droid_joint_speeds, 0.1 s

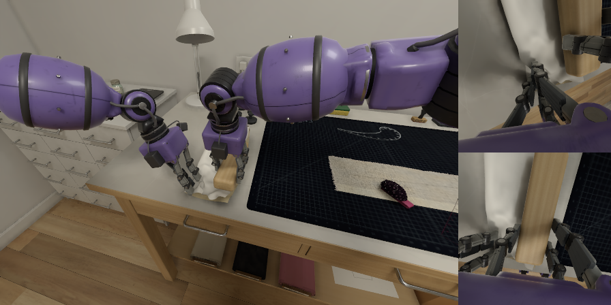R joints 131 34 -92 92 -88 75 87, 579 127 54, 20 -1 -98, -1 -100 1, 59. L joints 126 95 -112 113 -60 52 29, 524 228 20, 2 -40 -92, -1 -92 40, 3. Torso joints 393. Camera 196 23 429, 75 21 -63, 26 -96 0

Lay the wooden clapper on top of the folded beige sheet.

[0.03, -0.07, 0.02, 0.00, 0.05, 0.05, 0.19, 0.64, 0.00, 0.01, 0.00, 0.00, 0.00, 0.00, -0.01, 0.95, 0.000]
